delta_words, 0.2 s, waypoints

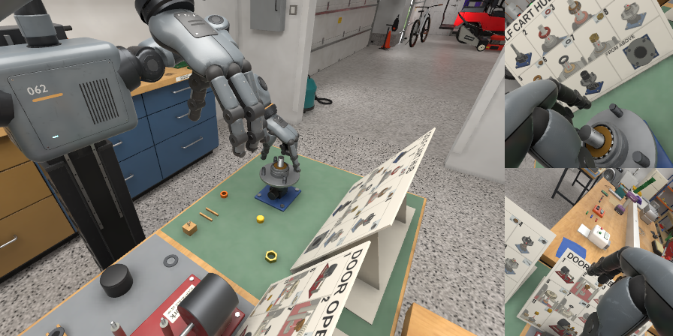R -40 149 319, 0 100 0, 78 0 -63, 96, tips 17 -13 122, 29 106 123, 6 107 125, -18 107 121. L 88 422 639, 2 100 -1, -87 2 49, 70, tips 17 13 122, 29 -104 124, 6 -44 75, -13 -40 67. Camera 554, 0 57 82, 100 0 0

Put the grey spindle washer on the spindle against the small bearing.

R right 0 L left 4 up 11 near 3 close 9t500488502i500506501m500500500r500500500
